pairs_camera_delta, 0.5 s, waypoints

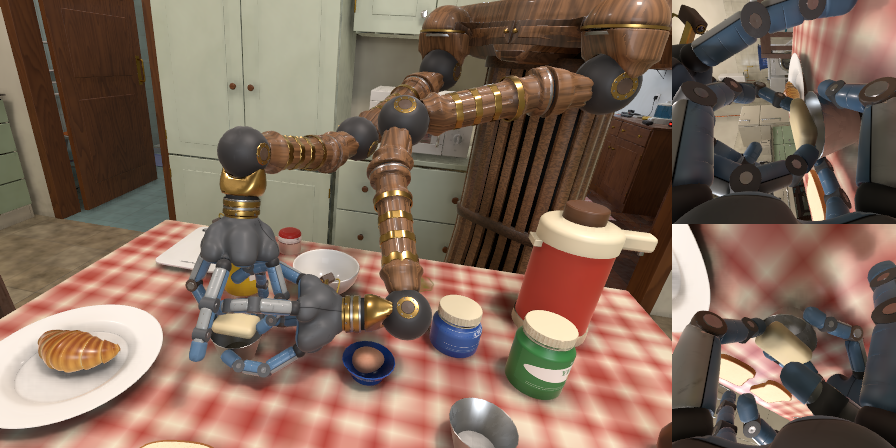R -170 163 649, -8 98 16, 98 11 -16, 70, tips 0 -45 179, 128 0 171, 0 45 179, -128 0 171. L -167 152 641, -100 2 9, 9 37 93, 111, tips 0 70 179, 61 0 178, 0 -61 178, -67 -2 179. Camera 493, 6 -91 -40

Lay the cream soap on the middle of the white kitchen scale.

R: position x=-16 y=-56 z=-25 grip=-15 thumb thumb_x=+0 thumb_y=+7 thumb_z=-3 index index_x=-12 index_y=+0 index_z=+6 middle middle_x=+0 middle_y=-12 middle_z=-3 ring ring_x=+12 ring_y=+0 ring_z=+6 | L: position x=+0 y=+1 z=+0 grip=-3 thumb thumb_x=+0 thumb_y=-2 thumb_z=+0 index index_x=+0 index_y=+0 index_z=+0 middle middle_x=+0 middle_y=+0 middle_z=+0 ring ring_x=+5 ring_y=+4 ring_z=+0
